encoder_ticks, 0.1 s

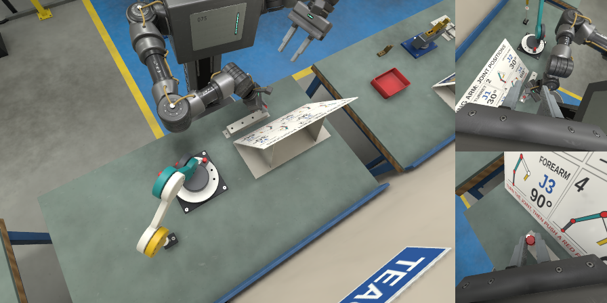R joints 86 5 -88 118 -63 -27 125, 413 121 81, 21 58 -79, 94 -34 -1, 17. L joints 132 39 -77 115 -70 34 124, 430 113 424, 23 -54 -81, -91 -41 1, 40. Torso joints 688. Base. Camera 843 -278 965, -31 18 -93, 35 93 7
3029,2102,1047,3388,1334,1740,3472,17,3555,2493,1167,3361,1249,2438,3456,40,688,0,0,2048

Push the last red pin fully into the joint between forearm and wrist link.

3070,2115,1079,3402,1319,1793,3513,0,3554,2493,1167,3362,1250,2436,3457,40,689,0,0,2048
